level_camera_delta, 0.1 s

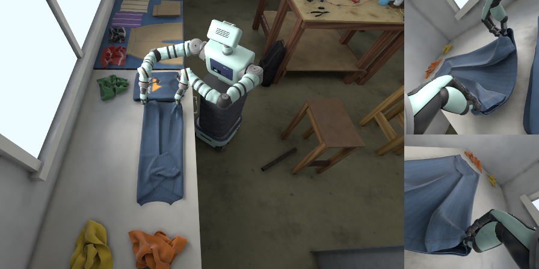R -306 1054 895, 0 100 5, -21 5 -98, 0, tips 12 32 104, 18 44 105, 4 41 104. L -95 1053 908, 0 100 6, 43 -5 90, 0, tips 8 -40 102, 16 -28 99, 2 -45 105. Base. Camera 1932, 5 85 53, 100 -6 0

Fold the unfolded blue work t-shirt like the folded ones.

R499498499501500500500t505533481i498478487m500490494 L501498499t509471482i498510493m502513493 B500500500
